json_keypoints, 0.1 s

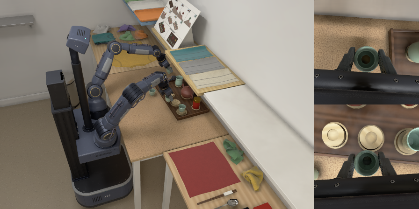R 544 -57 876, 39 8 -92, 21 -98 1, 47. L 687 276 880, 58 -2 -81, -3 -100 0, 47. Base. Camera -40 -1308 1993, 28 70 -65, 94 -34 3
{"right": {"points": [497.2, -66.3, 986.4, 536.9, -23.9, 876.1, 551.1, -89.6, 876.5]}, "left": {"points": [616.9, 278.8, 977.8, 685.8, 242.8, 880.3, 687.7, 310.2, 880.1]}, "base": [0.0, 0.0, 0.000]}

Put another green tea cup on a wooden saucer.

{"right": {"points": [517.7, -67.3, 986.3, 558.2, -26.2, 876.3, 571.9, -89.2, 876.7]}, "left": {"points": [593.7, 255.5, 979.3, 661.0, 219.0, 881.4, 664.5, 283.5, 881.1]}}
